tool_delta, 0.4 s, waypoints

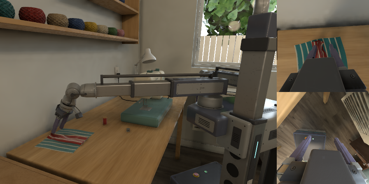R 556 425 1440, 0 100 0, 92 0 40, 80. L -404 397 801, -45 88 16, 33 0 95, 42. Camera 436, 0 24 97, 100 -2 0

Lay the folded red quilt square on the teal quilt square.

R500500500500500500500 L504492503500500500488
